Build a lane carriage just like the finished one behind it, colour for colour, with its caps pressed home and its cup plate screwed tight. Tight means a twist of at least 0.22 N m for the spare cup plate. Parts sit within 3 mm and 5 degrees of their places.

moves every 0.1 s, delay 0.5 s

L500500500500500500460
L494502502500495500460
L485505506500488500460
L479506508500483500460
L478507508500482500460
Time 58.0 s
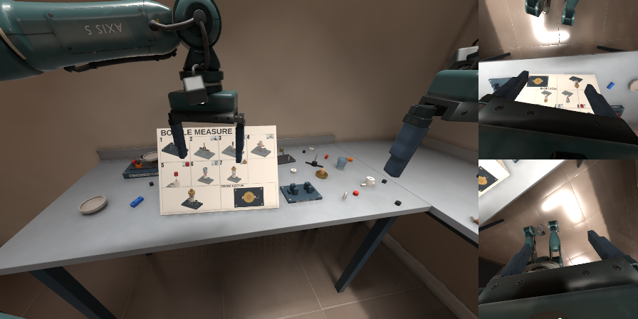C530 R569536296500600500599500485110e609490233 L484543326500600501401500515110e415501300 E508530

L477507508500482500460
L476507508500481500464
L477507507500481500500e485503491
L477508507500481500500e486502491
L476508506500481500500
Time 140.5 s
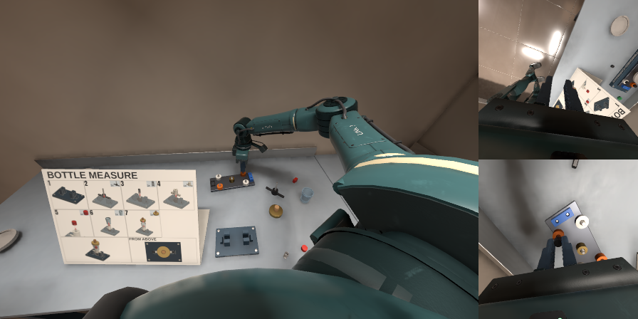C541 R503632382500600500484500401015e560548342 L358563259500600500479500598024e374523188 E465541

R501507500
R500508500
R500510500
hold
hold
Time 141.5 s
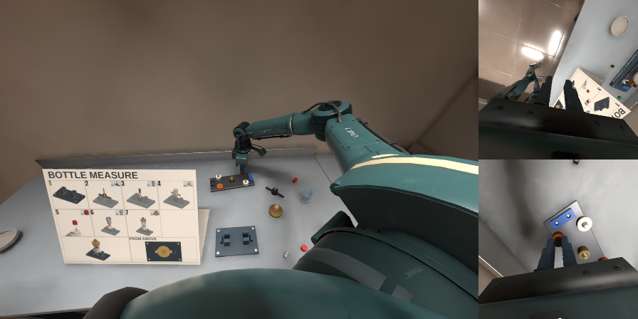C541 R502637383500600500484500401015e558551343 L358563259500600500479500598024e374523188 E465541

R500498500
hold
hold
R500498500500500500510
R500498500500500500509
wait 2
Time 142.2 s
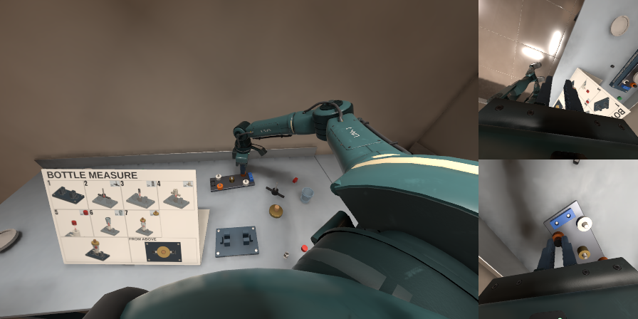C541 R503636382500600500484500401015e559550342 L358563259500600500479500598024e374523188 E465541

R503496499500499500500
R508487498500496500500e510491499
R519484497500491500504e520487496
R533489495500486500500
R542495494499484500500
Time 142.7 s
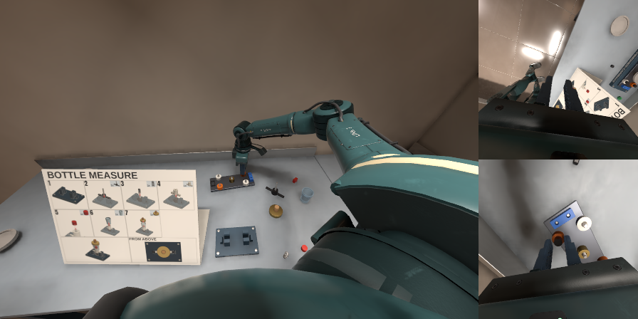C541 R503636383500600500484500401024e559550343 L358563259500600500479500598024e374523188 E465541

R545499494499483500500
R544499494500482500500
R544499493500482500500
R544500494499482499500
R544501494499482499500
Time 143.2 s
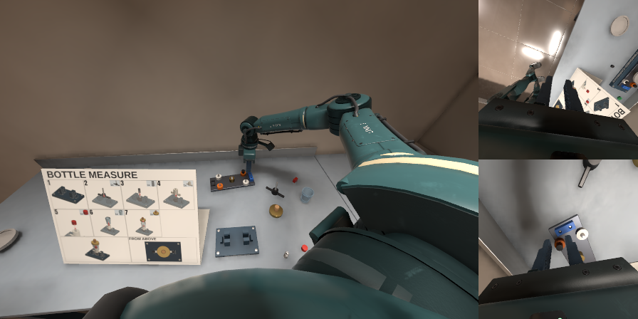C541 R511630381500600500497500400028e568546340 L358563259500600500479500598024e375523188 E465541

R544502493499482500500
R544504493500483500500
R540506494500484500500
R534508496499486499500
R524508497499490499500
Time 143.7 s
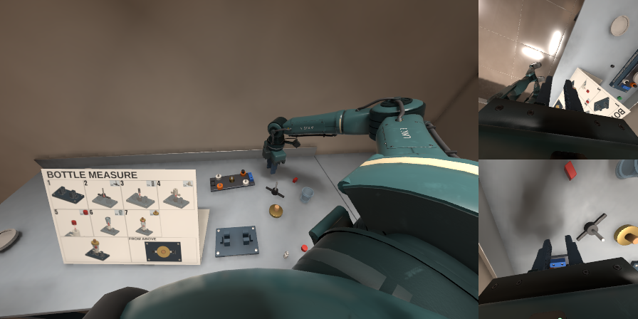C541 R536629378500600500531500405028e587545331 L358563259500600500479500598024e374523188 E465541

R512507498500495500500
R505506499
R502504500
R501502500
hold
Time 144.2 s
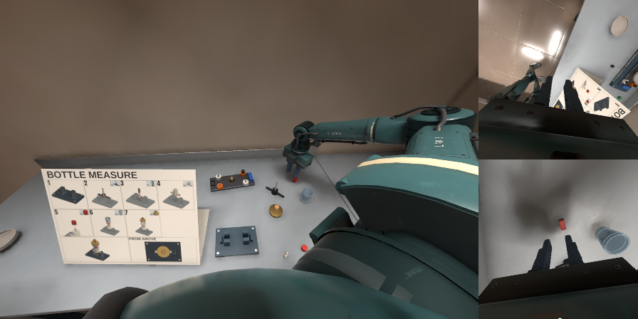C541 R558632375500600500559500419028e599545320 L358563259500600500479500598024e374523188 E465541

hold
hold
hold
hold
R501508501500501500500
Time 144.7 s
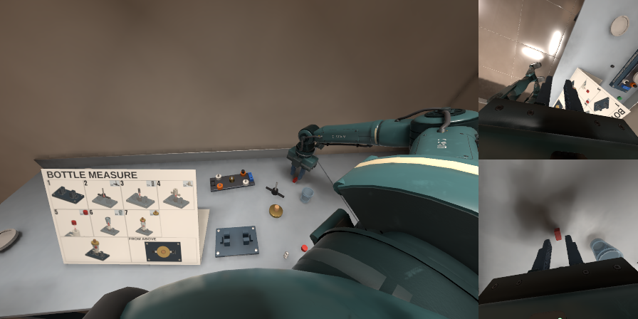C541 R562635374500600500563500422028e600545319 L358563259500600500479500598024e374523188 E465541

R502515502
R502516501
R501513500
R500507500
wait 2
R500500500500500500472
hold
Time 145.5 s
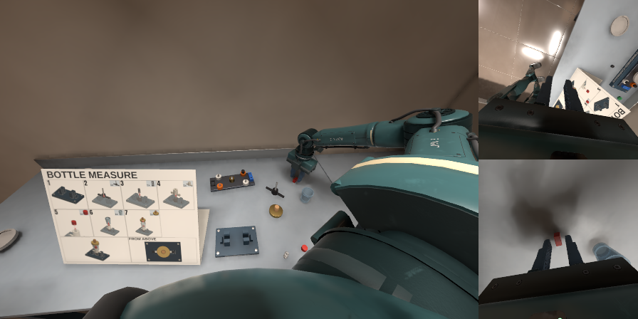C541 R563640374500600500562500422028e599546320 L358563259500600500479500598024e374523188 E465541

hold
hold
hold
hold
hold
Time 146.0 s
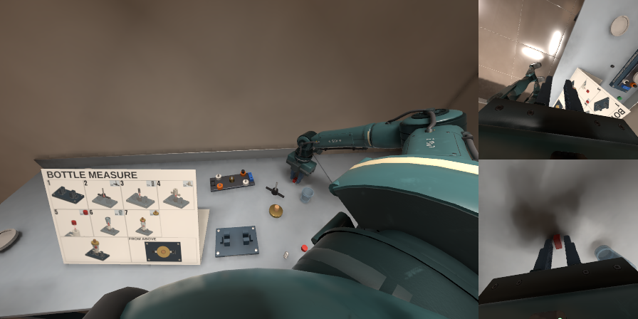C541 R563642374500600500562500422019e598547321 L358563259500600500479500598024e374523188 E465541

hold
R499487500
R496475500500498500500
R482471499500492500500
R466474498500487500500
R456482498500484500500
R451490497499484500500e479497521
R449496497499484500500e473496524
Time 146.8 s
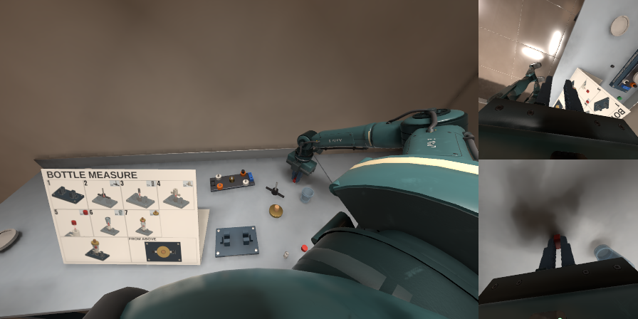C541 R563640374500600500562500422011e599546320 L358563259500600500479500598024e374523188 E465541

R448499497500484500500
R449500497500484500500
R449500497500484500500
R449500497500484501500
R449500497500484501500
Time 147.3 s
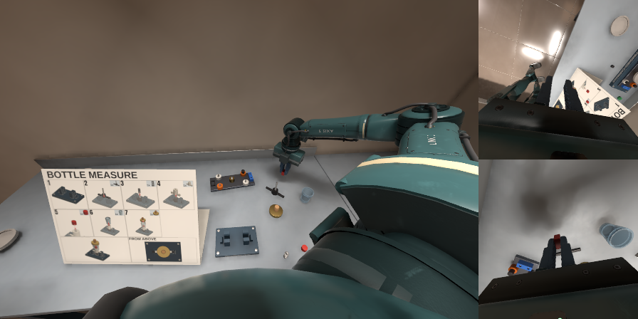C541 R544628373500600500579500438011e595545325 L358563259500600500479500598024e374523188 E465541

R449500497500484500500e459499516
R449500496500483500500
R449500497500483501500
R449502497500484501500
R449504497501484500500
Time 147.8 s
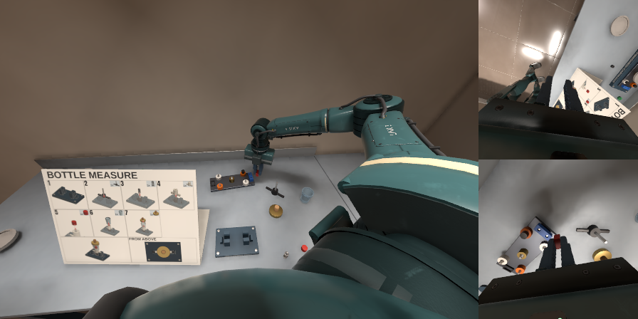C541 R516628371500600500594500466011e576545337 L358563259500600500479500598024e374523188 E465541

R452507497501485500500
R462510498500488500500
R474513498500490500500
R486511499
R495508500500498501500
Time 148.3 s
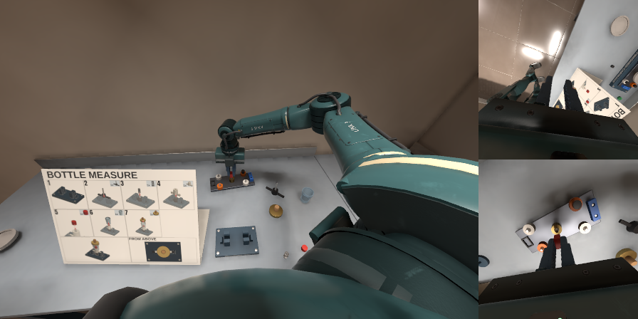C541 R487628370500600499600500497011e553546344 L358563259500600500479500598024e374523188 E465541

R499505500
R499503500
hold
hold
R501500500
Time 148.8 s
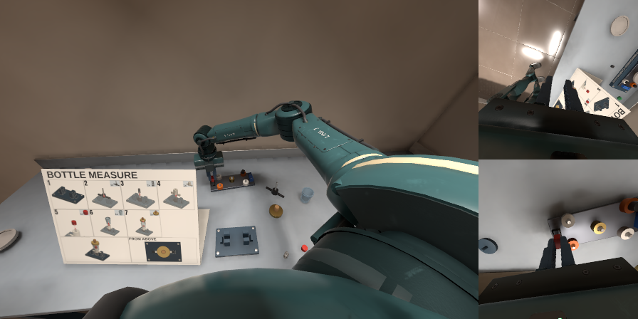C541 R469633368501600500598499518011e534551344 L358563259500600500479500598024e374523188 E465541

hold
hold
hold
R501504501503500506500
R502507501505500511500
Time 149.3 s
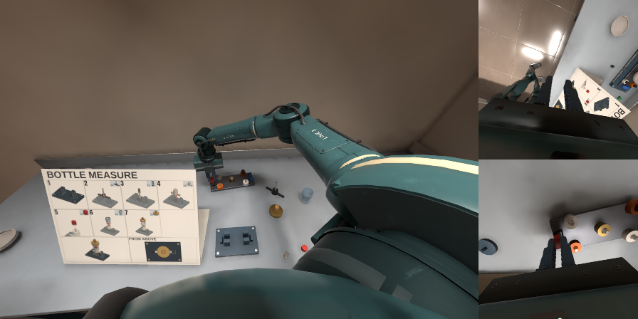C541 R468635368500600500598500519011e534552344 L358563259500600500479500598024e374523188 E465541

R503506500504500508500
R501504500
R500503500
R501503499
R502504499
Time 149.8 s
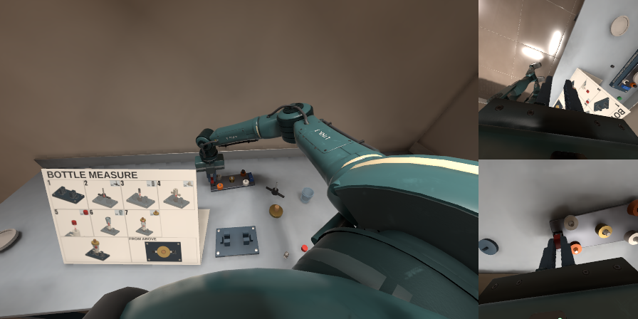C541 R469636369494600503598505519011e536552344 L358563259500600500479500598024e375523188 E465541

R503504498
hold
R502505498
R501506498498500496500
R501507499497500494500
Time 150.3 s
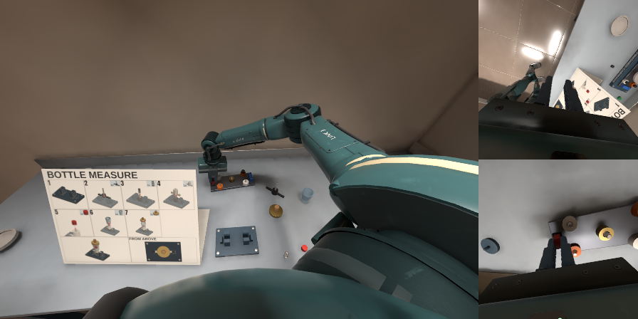C541 R469637369489599505598510519011e541553344 L358563259500600500479500598024e374523188 E465541

R500508499496500493500
R500509500496500492500
hold
hold
hold
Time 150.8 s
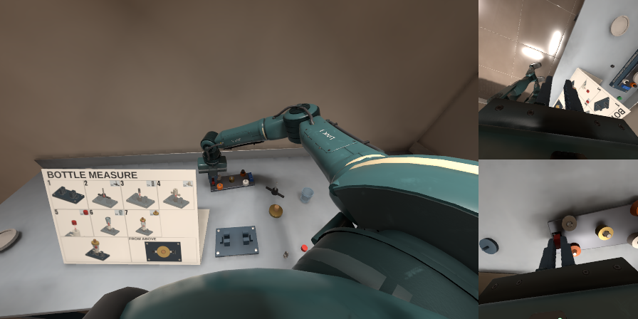C541 R469637369492600504598507519011e540553344 L358563259500600500479500598024e374523188 E465541

R500505499
R500501500
R500499500
R500497500
hold
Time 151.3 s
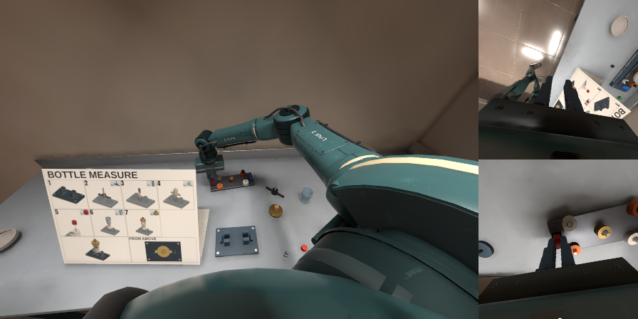C541 R469637369499600501598501519011e534554344 L358563259500600500479500598024e374523188 E465541

R500498500
R500499500
hold
hold
hold
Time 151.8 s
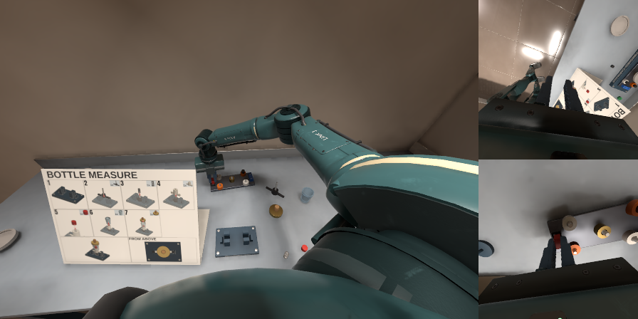C541 R469636369500600500598500519011e535553344 L358563259500600500479500598024e374523188 E465541

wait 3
R499501499495500504500
R499501498491500508500
R500503499494500506500
R500504500
R501503501
hold
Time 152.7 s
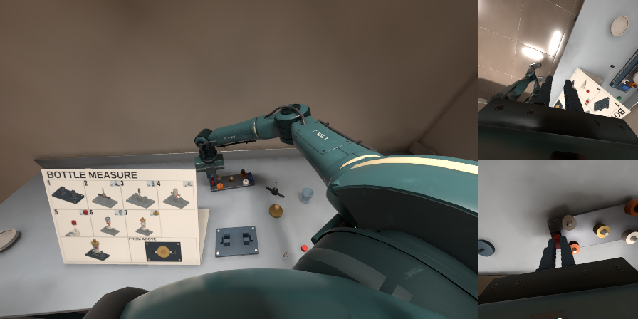C541 R469636368499600499598501519011e535553344 L358563259500600500479500598024e374523188 E465541

R502502502
R502502503
hold
R501502502
R501503501502500498500
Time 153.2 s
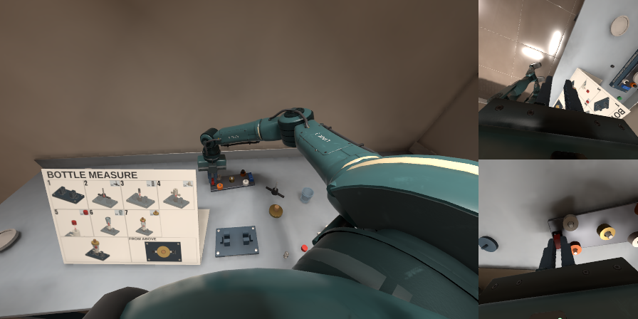C541 R469637368492599492598510519011e537555344 L358563259500600500479500598024e374523188 E465541

R500503500504500496500e493495500
R500504500506500494500
R500503499506500494500
R500502499
R500502499501500499500
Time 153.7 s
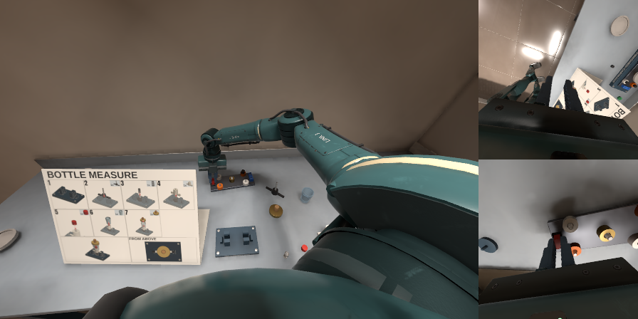C541 R469638369492599492598509519011e537556344 L358563259500600500479500598024e374523188 E465541

hold
hold
R500502499499500500510
R500502499499500500509
hold
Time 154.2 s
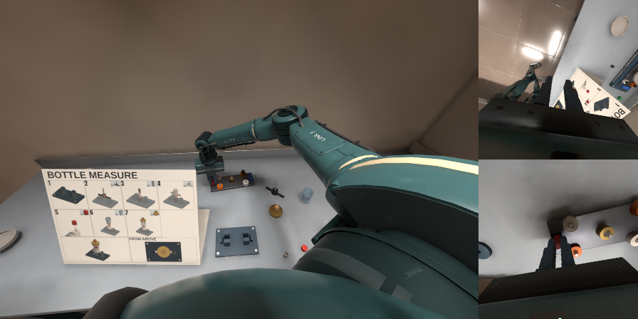C541 R469639369500600500598500519011e533554343 L358563259500600500479500598024e374523188 E465541

R499500500
R499498500
R501487499
R505476498500501500500
R522478492500502500500
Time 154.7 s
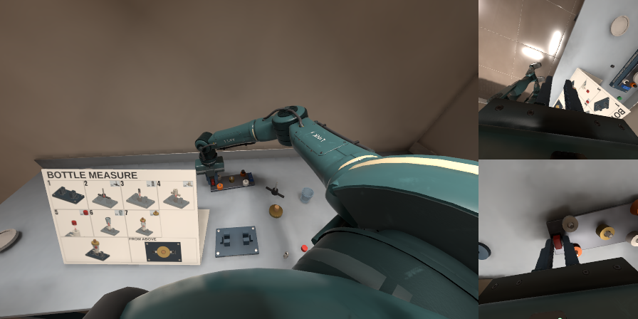C541 R469639368500600500598500519020e533554343 L358563259500600500479500598024e374523188 E465541

R539486484500503500512
R548493481500504500500
R550497480500504500500
R549499480499504500500
R549500480499504500500e547494488
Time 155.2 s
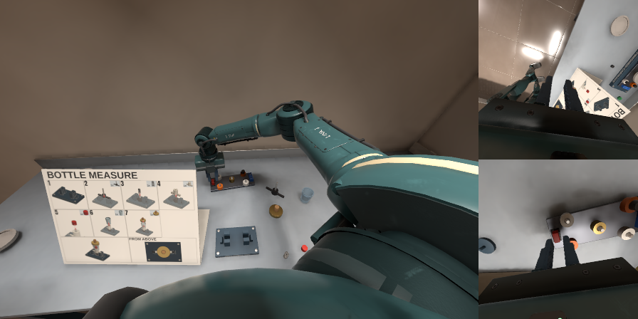C541 R471633367500600500598500518020e536551344 L358563259500600500479500598024e374523188 E465541

R550501480499504499500
R550500480499504499500
R550500480500504499500
R549500480500504500500
R549500480499503500500
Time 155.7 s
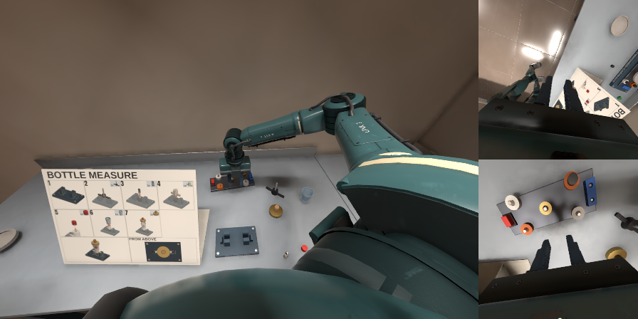C541 R497629357499600500599501511032e563546342 L358563259500600500479500598024e374523188 E465541

R550501480499503499500
R550501481500504499500
R549500480500504500500
R549500480499504500500
R549500480499504499500e529501445
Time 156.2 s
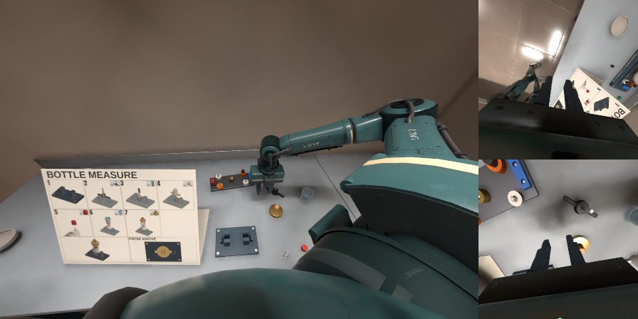C541 R525629346499600500600500503032e590544329 L358563259500600500479500598024e374523188 E465541

R549500480500504499500
R549500480500504500500
R550501480499504500500e513495443
R549501480500504499500
R549503480500504499500
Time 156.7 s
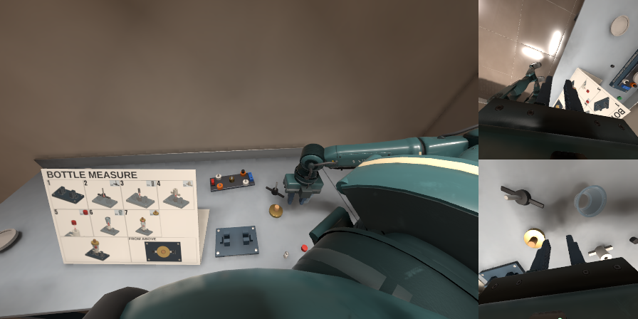C541 R552629335500600500600500496032e611545303 L358563259500600500479500598024e374523188 E465541

R548505481500503499500e500490459
R540508484500503500500e498491473
R530510488e498486491
R518510493e499490500
R508508497500501499500
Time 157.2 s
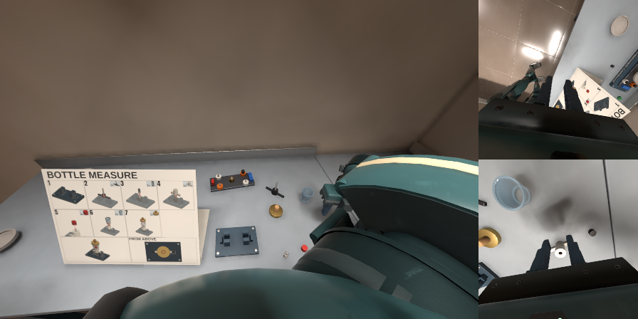C541 R580630324500600500599500488032e620543271 L358563259500600500479500598024e374523188 E465541

R503505499
R501503500
hold
hold
hold
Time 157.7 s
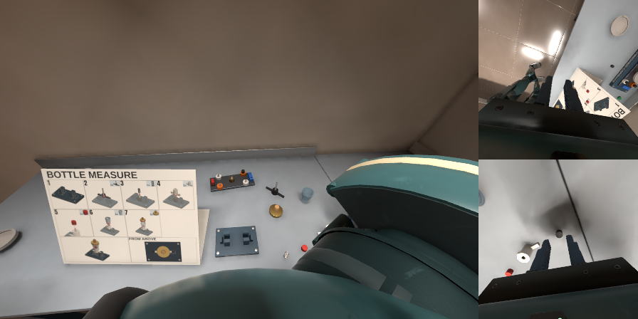C541 R596634317500600500599500485032e620536259 L358563259500600500479500598024e374523188 E465541

hold
R500500500
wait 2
R500508500
R499517501
R499518501
R500513500
R500507499
hold
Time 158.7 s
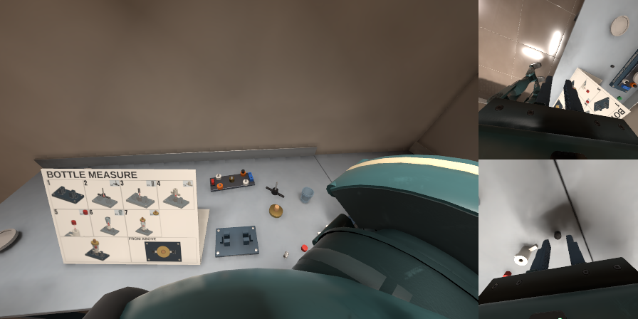C541 R597635317500600500599500484032e620537260 L358563259500600500479500598024e374523188 E465541

hold
R500500500500500500476
hold
hold
hold
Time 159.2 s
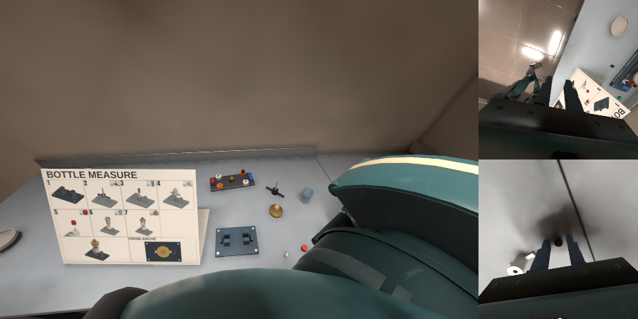C541 R596643317500600500599500484032e620539264 L358563259500600500479500598024e374523188 E465541

hold
hold
hold
hold
R500487501e500497490
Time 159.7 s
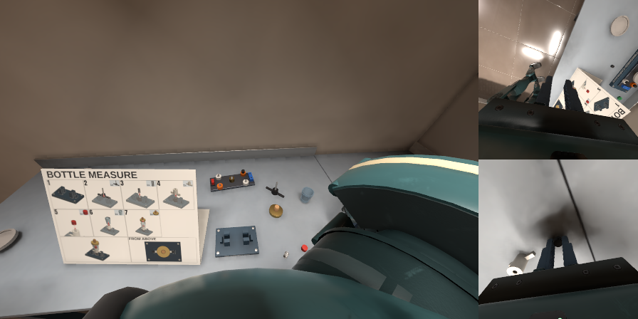C541 R596643317500600500599500484015e620539264 L358563259500600500479500598024e374523188 E465541

R498473502e499491486
R490464505e499489488
R481461509e499492496
R469468515e501498510
R460479520
R455488523
R453494523500500501500
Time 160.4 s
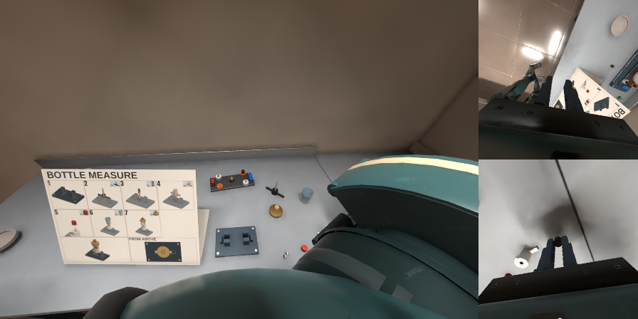C541 R596635318500600500599500484015e620537261 L358563259500600500479500598024e374523188 E465541

R453498523e493513550
R453499523e489513552
R453500523e484510553
R453501523
R453500523
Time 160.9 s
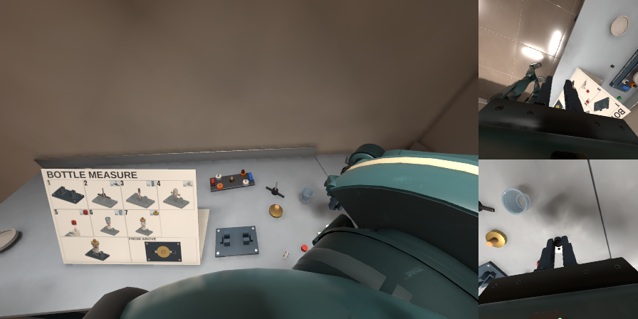C541 R576622327501600500599499484015e620537271 L358563259500600500479500598024e374523188 E465541

R453499523
R454500523
R454500523
R454500522
R454500522e461500534
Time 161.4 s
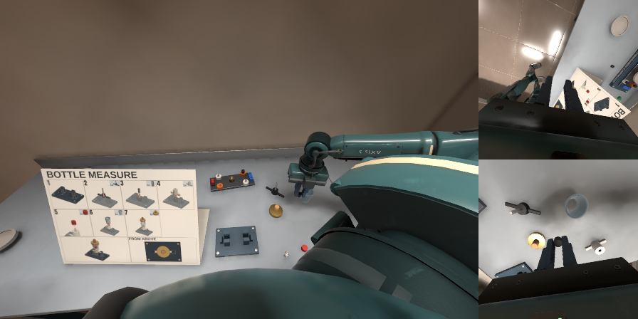C541 R550621340500600500599500484015e613543300 L358563259500600500479500598024e374523188 E465541

R454500523
R453500524
R453500522
R454500522501500500500
R454501522
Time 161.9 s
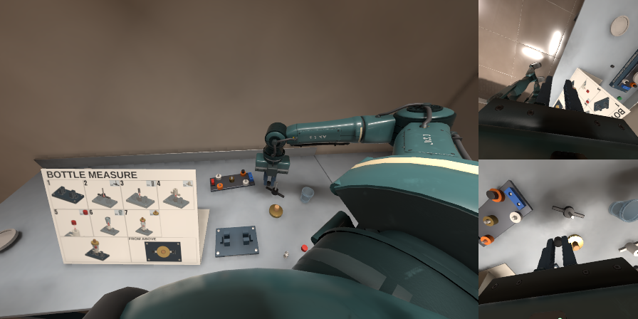C541 R524621352500600499599500484015e594546325 L358563259500600500479500598024e374523188 E465541

R454503523
R455507522
R458512521e451506505
R468516517
R479518512
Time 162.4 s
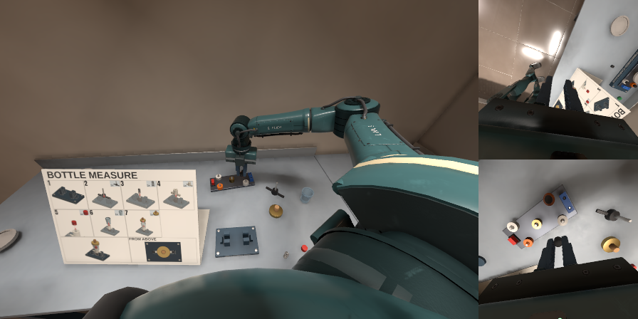C541 R498622365501600499599499484015e569547340 L358563259500600500479500598024e374523188 E465541

R490516506
R497510502
R500506501
hold
R500501500
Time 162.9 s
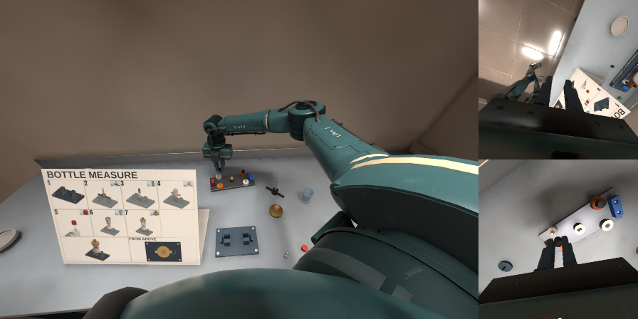C541 R476628376501600499599499484015e543551344 L358563259500600500479500598024e375523188 E465541

hold
hold
hold
hold
R500503500
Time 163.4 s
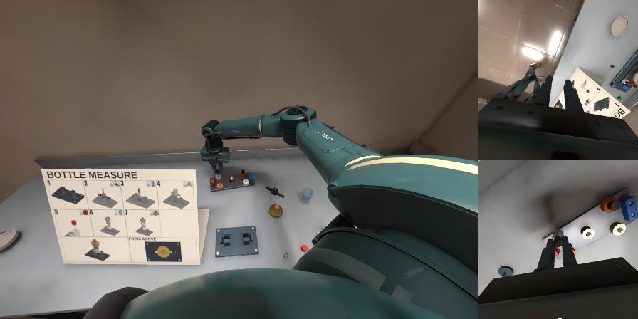C541 R474632377500600500599500484015e538554344 L358563259500600500479500598024e374523188 E465541

R500506499
R500505499
R500503500
R500503500
R500505500
R500507500
R501508500
R501508500
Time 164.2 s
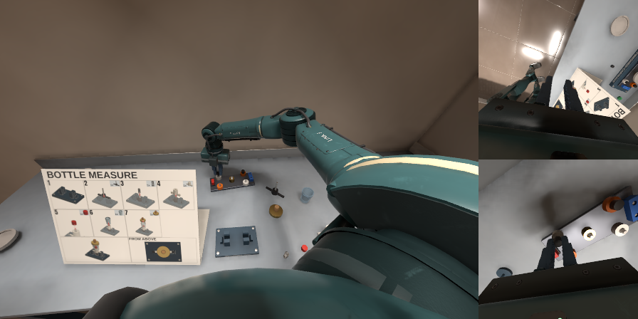C541 R474634377500600500599500484015e538555343 L358563259500600500479500598024e374523188 E465541

R501510500
R501510500
hold
hold
R501504500
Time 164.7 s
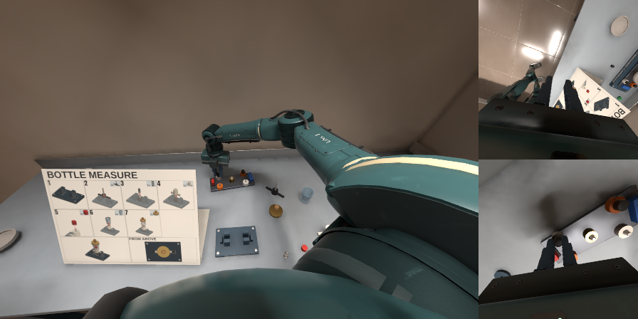C541 R474636377500600500599500484015e537557343 L358563259500600500479500598024e374523188 E465541

R501500500
R501499500
hold
hold
R500498500
hold
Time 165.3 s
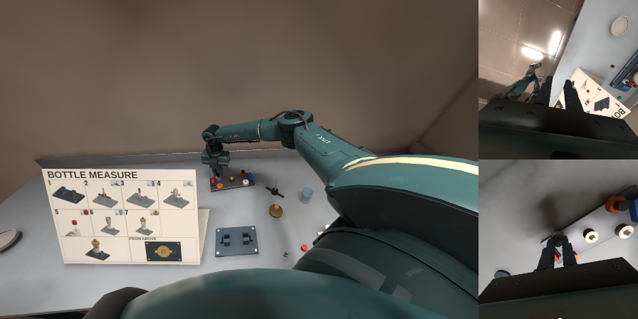C541 R474636377500600500599500484014e537557343 L358563259500600500479500598024e374523188 E465541

hold
R501498500501500500510
R501498500501500500509
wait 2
R499499500
R499489500
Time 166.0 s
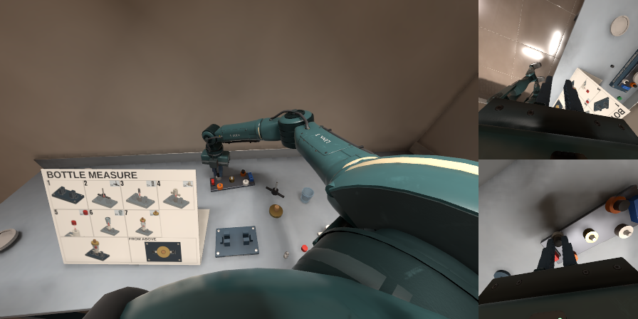C541 R474636377500600500599500484015e537557343 L358563259500600500479500598024e374523188 E465541

R502477498
R515472492
R527473486499500500500
R536481481
R541488477
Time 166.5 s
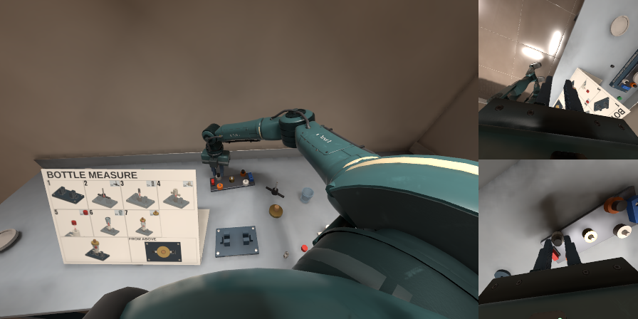C541 R474635377500600500599500484024e538556343 L358563259500600500479500598024e374523188 E465541

R543493476
R542495477
R534497481
R524498487
R513499493
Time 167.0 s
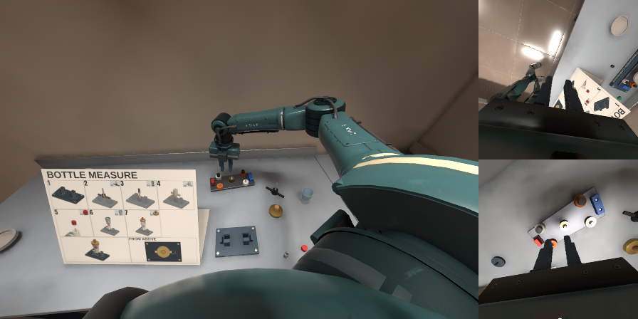C541 R487622370500600500599500484024e553549344 L358563259500600500479500598024e374523188 E465541

hold
hold
hold
hold
hold
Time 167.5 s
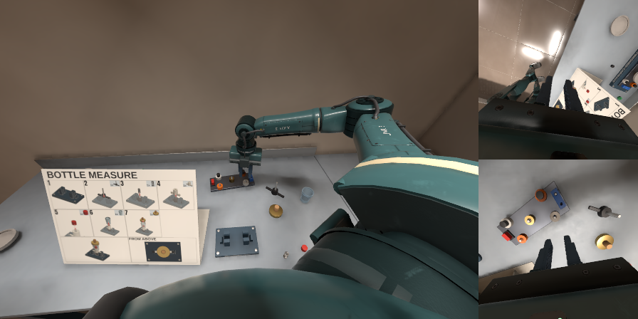C541 R505619360500600500599500484024e574546338 L358563259500600500479500598024e374523188 E465541

B501501494
B502503483
B502506471
B503508460
B505509451
B506510442
